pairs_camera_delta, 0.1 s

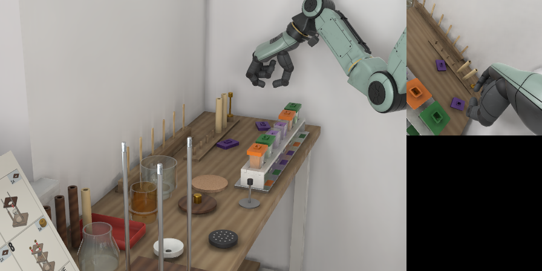R 186 -137 1925, 0 88 48, -99 -5 11, 8, tips 22 37 128, 24 75 131, 8 52 89, -14 48 79. Base. Camera 681, 1 -94 -35

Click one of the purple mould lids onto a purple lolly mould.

position x=-5 y=+1 z=+12 rotation rx=+3.0 ry=-2.2 rz=-1.2 grip=-1 thumb thumb_x=+0 thumb_y=+0 thumb_z=+0 index index_x=+0 index_y=+0 index_z=+0 middle middle_x=+0 middle_y=+0 middle_z=+0 ring ring_x=+0 ring_y=+0 ring_z=+0 | base forward=+0 left=+0 turn_left=+0.0
